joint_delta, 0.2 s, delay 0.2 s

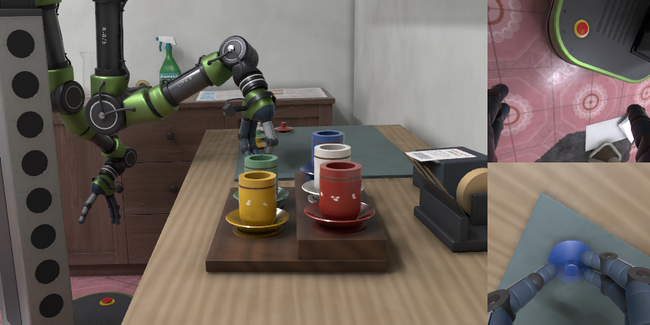R joints 50 -12 130 -28 -88 -140, 253 -508 820, 0 0 -100, 11 99 0, 27, tips 0 -22 145, 12 22 146, -12 23 146. L joints 20 0 52 -4 -109 -6, 218 279 484, -28 -11 -95, -93 -23 30, 126, tips 0 75 145, 12 -74 147, -12 -74 147. Torso joints 549. Base. Camera -596 -1468 1114, 62 75 -23, 76 -65 -3

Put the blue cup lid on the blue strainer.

R500500500500501500492t500503501i500495501m500494501 B500500500
